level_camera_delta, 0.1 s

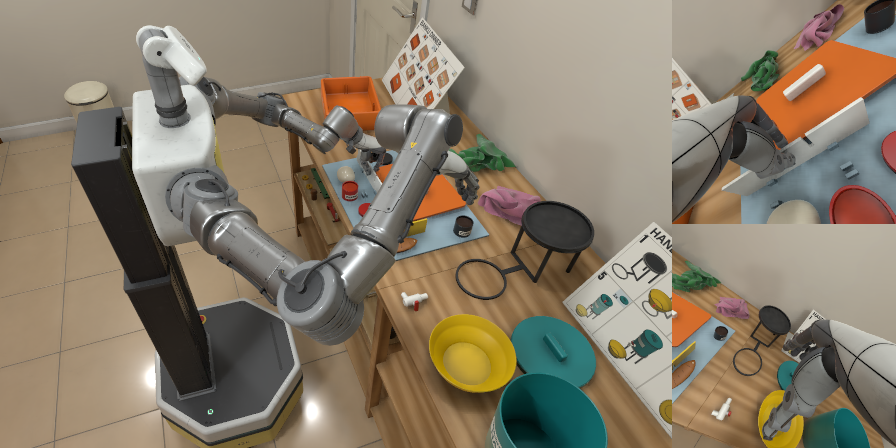R 214 678 730, 0 100 0, 96 0 28, 104, tips 9 -10 133, 25 112 135, 7 113 135, -11 113 131. L 122 1012 1219, 0 100 0, -94 0 -33, 0, tips 17 -43 134, 19 -59 135, 7 -47 73, -11 -44 64. Base. Camera 1919, 0 72 69, 100 0 0

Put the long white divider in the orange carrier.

R500500500500500500500 L500477500500500500500t501487496i501511495m500500497r500499497
